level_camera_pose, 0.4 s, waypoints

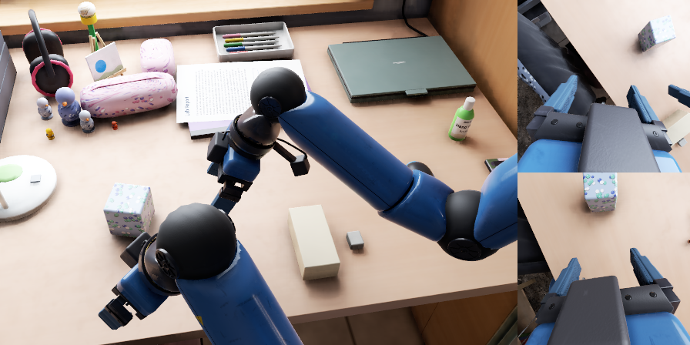R -57 647 560, -42 91 0, 1 0 100, 93. L -141 601 354, -41 87 29, 58 0 82, 94. Camera 1512, 2 73 68, 100 -2 0
R486662390458591500501500600093 L465650339459587529558500582094

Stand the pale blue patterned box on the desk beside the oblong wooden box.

R447660394458590505513500599093
